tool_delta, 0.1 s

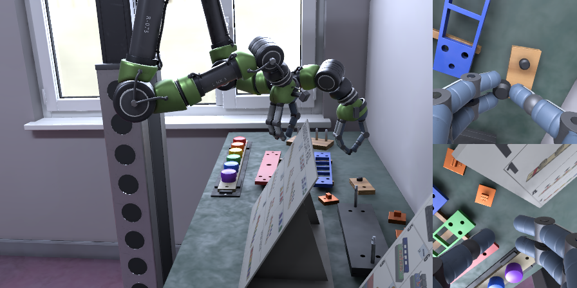R 171 340 1180, 0 100 1, -75 1 -66, 18, tips 0 -18 145, 12 17 146, -12 17 146. L 391 430 1303, 0 100 -1, 100 0 5, 9, tips 0 13 145, 12 -13 147, -12 -13 147. Base. Camera 557, -1 29 96, 100 5 0

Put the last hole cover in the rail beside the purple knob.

R495432500500500492501t500500500i500500500m500500500 L571458497500501477491t500495498i500504499m500504498 B500500500
